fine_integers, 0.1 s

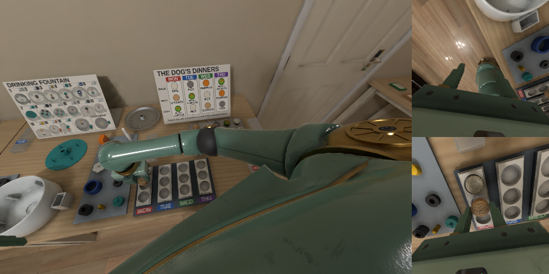R 403 78 73, -1 0 -100, -39 -92 1, 39. L 349 433 160, 0 0 -100, 40 -91 0, 69. Base. Camera 94 -39 637, 50 -32 -80, -54 -84 0
40323,7834,7301,30731,-6305,-147,3920,34867,43255,16017,30731,6484,63,6881,0,0,0

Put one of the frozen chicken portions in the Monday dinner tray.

40284,8196,6749,30782,-6343,-115,3513,34862,43205,16037,30728,6482,64,6881,0,3,0
